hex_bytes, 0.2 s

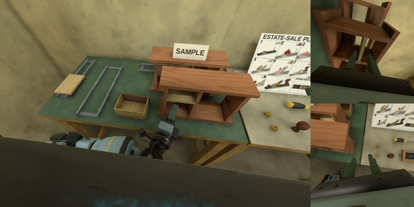R 449 237 229, 0 87 49, 98 -10 18, 36. L 79 406 275, 42 -2 91, -1 -100 -1, 31. Base. Head 8 53. Camera 541, 0 80 61, 100 0 0

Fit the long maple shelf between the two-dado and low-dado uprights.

800800800800800800AD29BD8087EC84A94C7D2A67800800800800800
